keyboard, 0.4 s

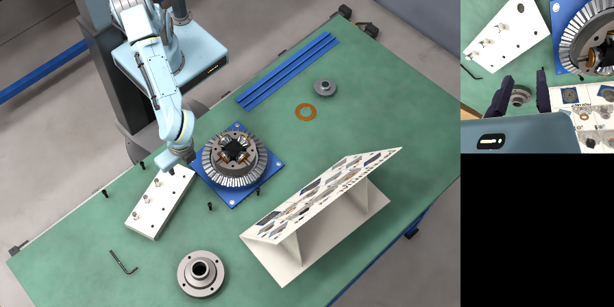R -177 1286 706, -2 100 2, 76 0 65, 40. Base. Camera 1453, -3 87 49, 100 4 0

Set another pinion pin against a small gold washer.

> a10 f7 w1 i6 q1 j6 x4
